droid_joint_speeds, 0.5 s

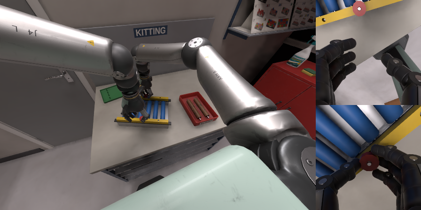R joints 101 14 -118 59 -74 21 111, 667 -166 949, 0 -1 -100, 91 42 0, 24, tips 0 -20 144, 23 13 144, 0 22 147, -23 13 145. L joints 131 1 -118 108 -51 31 -118, 427 -48 1055, -1 0 -100, -72 -70 1, 41, tips 0 30 145, 23 -28 146, 0 -29 147, -23 -28 146. Torso joints 755. Base. Head -22 49. Camera 128 -31 1478, 60 -25 -76, -38 -93 0

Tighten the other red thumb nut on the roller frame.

[-0.08, 0.01, 0.16, -0.07, -0.10, -0.11, 1.13, 0.92, 0.000, -0.002, 0.001, 0.000, -0.002, 0.000, 0.000, 0.000, 0.000, 0.000, 0.000, 0.000, -0.01, 0.00, 0.00, 0.00, 0.00, -0.01, 0.00, 0.68, 0.000, 0.000, 0.000, 0.000, 0.000, 0.000, 0.000, 0.000, 0.000, 0.000, 0.000, 0.000, 0.003, 0.000, 0.000, 0.000, 0.00, 0.00]
